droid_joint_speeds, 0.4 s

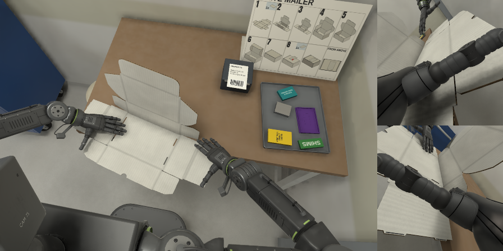R joints 63 90 -97 128 77 -21 -13, 369 -265 821, 8 8 -99, 65 75 12, 81, tips 103 1 26, 23 120 81, 4 129 85, -15 122 82, -34 104 71. L joints 53 61 -82 101 113 -40 -68, 429 169 770, 2 -17 -98, -12 98 -18, 81, tips 103 -1 27, 27 -123 78, 14 -134 78, -10 -125 78, -32 -104 71. Torso joints 680. Base. Camera 123 -215 1652, 41 6 -91, 17 -98 1

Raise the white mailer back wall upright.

[-0.36, -0.50, 0.11, 0.20, -2.07, -0.49, 2.20, 0.00, 0.000, 0.000, 0.000, 0.000, 0.000, 0.000, 0.000, 0.000, 0.000, 0.000, 0.000, 0.000, 0.000, 0.000, 0.000, 0.00, -0.01, 0.00, -0.01, 0.01, -0.01, -0.01, 0.00, 0.000, 0.000, 0.000, -0.033, 0.000, -0.001, -0.051, 0.006, 0.011, -0.036, 0.004, 0.001, 0.000, 0.000, 0.000, -0.001, 0.000, 0.000, 0.000]
